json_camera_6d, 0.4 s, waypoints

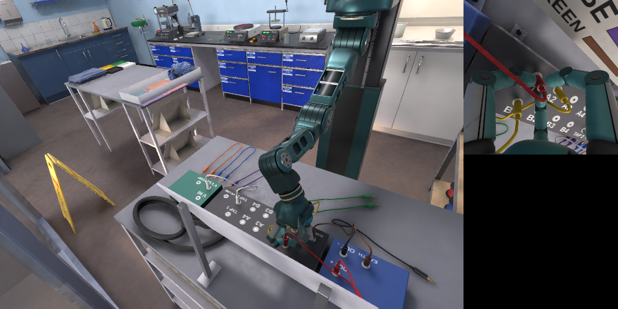R 149 246 657, -8 88 47, -87 -29 39, 16, tips 0 -16 136, 14 8 137, -15 8 136. Base. Camera 1503, -12 -79 -60
{"arm": {"position": [0.149, 0.246, 0.657], "rotation": [-0.484, 0.378, -0.789, -0.871, -0.295, 0.393], "gripper": 0.016, "thumb": [0.000, -0.016, 0.136], "index": [0.014, 0.008, 0.137], "middle": [-0.015, 0.008, 0.136]}, "base": [0.000, 0.000, 0.000]}

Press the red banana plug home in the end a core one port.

{"arm": {"position": [0.149, 0.246, 0.658], "rotation": [-0.483, 0.377, -0.790, -0.871, -0.294, 0.393], "gripper": 0.008, "thumb": [0.000, -0.012, 0.136], "index": [0.010, 0.006, 0.136], "middle": [-0.012, 0.007, 0.137]}, "base": [0.000, 0.000, 0.000]}
